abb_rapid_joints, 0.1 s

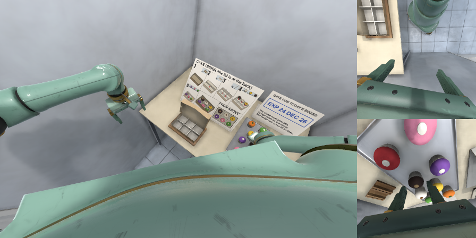R joints -4 72 -57 106 31 -69 155, 197 -492 49, 16 -41 -90, 94 35 0, 52. L joints 73 35 -89 102 107 -100 123, 412 140 246, -5 -2 -100, -42 91 0, 110. Torso joints 521. Base. Camera 85 -14 721, 47 -10 -87, -20 -98 0
T_ROB_R: MoveAbsJ [-4.2,72.1,-57.5,106.5,31.2,-69.4,154.7], vmax, fine, tool0;
T_ROB_R: g_MoveTo 52.0;
T_ROB_L: MoveAbsJ [72.8,35.0,-89.2,101.5,107.1,-100.4,122.9], vmax, fine, tool0;
T_ROB_L: g_MoveTo 109.7;
Set_torso [520.9];
Set_base [0.0,0.0,0.0];

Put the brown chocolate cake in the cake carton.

T_ROB_R: MoveAbsJ [-4.1,71.1,-57.5,105.1,30.7,-68.9,154.2], vmax, fine, tool0;
T_ROB_L: g_MoveTo 110.0;
Set_base [-0.1,0.0,0.0];
